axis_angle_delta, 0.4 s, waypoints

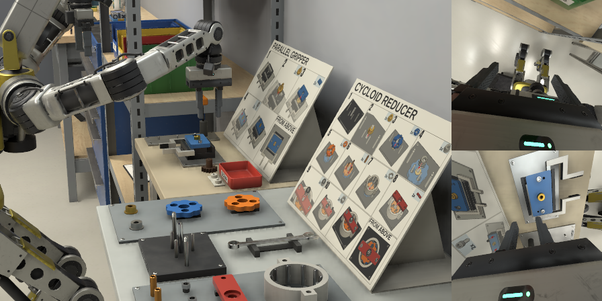R 484 -313 104, 0 1 -100, -99 13 0, 36. L 255 114 224, 0 0 -100, 0 -100 0, 110. Base. Camera -194 -2085 584, 36 89 -29, 92 -38 -1

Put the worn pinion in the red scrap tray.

right position: -5.3 -13.2 -2.8; rotation: -0.95 0.30 -0.10 0.4; gripper: 3.6
left position: 0.0 0.0 0.0
base: 0.0 0.0 0.0
